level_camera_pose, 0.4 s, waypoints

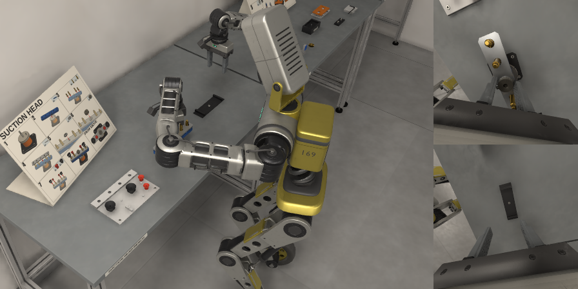R 54 1065 1563, 0 100 0, -81 0 59, 60. L -102 1173 1289, 0 100 0, -37 0 93, 36. Base. Camera 2118, 3 69 72, 100 -5 0
R514766641500600500419500559060 L474793572500600500463500593036 B500500500

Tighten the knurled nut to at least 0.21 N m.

L474793572500600500406500534036
